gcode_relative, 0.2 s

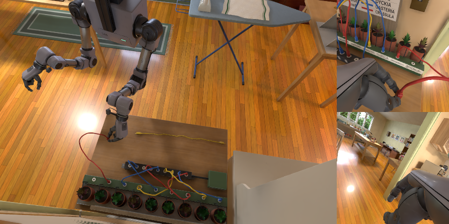R 497 -343 180, 35 -2 -94, 74 -60 29, 10, tips 15 29 124, 22 64 126, 5 43 74, -11 40 66, -27 38 59. L 588 205 129, 40 -56 -72, -64 -74 22, 0, tips 15 -35 124, 21 -55 126, 5 -45 63, -12 -43 56, -28 -40 51. Base. Camera 848 619 1158, -46 -15 -87, -37 93 3

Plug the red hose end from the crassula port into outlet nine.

T1 G91 G1 X0.0 Y0.0 Z0.0 A0.0 B0.0 C0.0 S9.7
T2 G91 G1 X1.7 Y43.9 Z-5.8 A0.3 B-0.2 C16.7 S0.0
